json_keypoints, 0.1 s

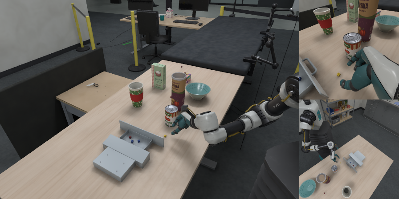R 338 -477 67, 59 -22 -77, -34 -94 0, 29, tips 15 14 125, 15 72 126, 6 43 74, -10 40 66, -21 39 60. Camera 590 235 740, -16 -82 -55, -98 21 -4
{"arm": {"points": [266.9, -450.7, 160.1, 346.5, -454.0, 67.1, 329.8, -499.7, 67.2], "thumb": [15.3, 14.0, 124.9], "index": [15.3, 71.9, 125.6], "middle": [6.2, 43.4, 74.1], "ring": [-9.9, 40.4, 66.0], "little": [-21.3, 38.8, 59.9]}}

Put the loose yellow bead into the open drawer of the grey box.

{"arm": {"points": [269.6, -451.8, 147.1, 347.5, -459.4, 54.1, 334.2, -495.9, 54.1], "thumb": [15.2, 23.0, 124.9], "index": [15.2, 67.5, 125.6], "middle": [6.6, 43.7, 74.1], "ring": [-9.9, 40.5, 65.8], "little": [-21.4, 38.6, 60.2]}}
